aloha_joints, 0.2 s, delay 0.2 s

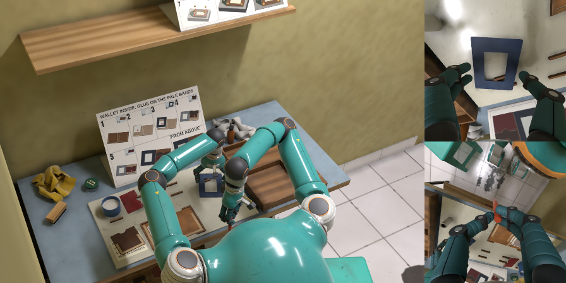R joints 126 44 -57 134 114 -97 5, 270 -30 152, 0 0 -100, -45 89 0, 2, tips 0 -10 145, 12 9 146, -12 11 147. L joints 122 24 -75 73 89 -89 -37, 533 -94 52, 7 -2 -100, 39 92 2, 84, tips 0 51 146, 12 -50 147, -12 -50 147. Torso joints 356. Base. Camera -651 581 1524, 64 -36 -68, -46 -89 4
[2.128, 0.419, -1.315, 1.279, 1.562, -1.554, -0.653, 0.66, 0.000, 0.051, 0.146, 0.012, -0.050, 0.147, -0.012, -0.050, 0.147, 2.197, 0.762, -0.987, 2.339, 1.988, -1.699, 0.092, 0.02, 0.000, -0.010, 0.145, 0.012, 0.009, 0.146, -0.012, 0.011, 0.147, 0.356, 0.000, 0.000, 0.000]

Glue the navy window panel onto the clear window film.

[2.094, 0.405, -1.330, 1.271, 1.532, -1.526, -0.656, 0.66, 0.000, 0.051, 0.145, 0.012, -0.049, 0.146, -0.012, -0.050, 0.146, 2.196, 0.762, -0.987, 2.339, 1.988, -1.699, 0.092, 0.00, 0.000, -0.007, 0.144, 0.012, 0.008, 0.145, -0.012, 0.007, 0.145, 0.356, 0.000, 0.000, 0.000]
